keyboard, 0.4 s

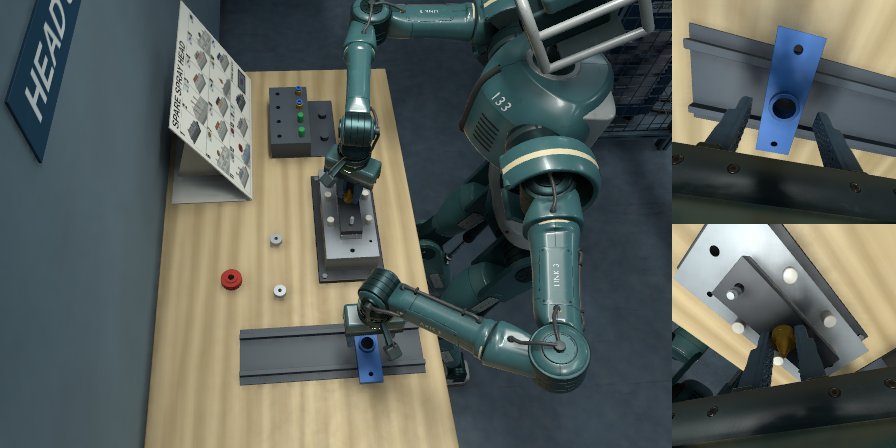R 80 1052 790, 0 100 0, -90 0 43, 24. L 120 1115 477, 0 100 0, -99 0 -10, 66. Base. Camera 1179, 4 83 56, 100 -5 0

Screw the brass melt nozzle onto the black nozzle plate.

R> f8 x24
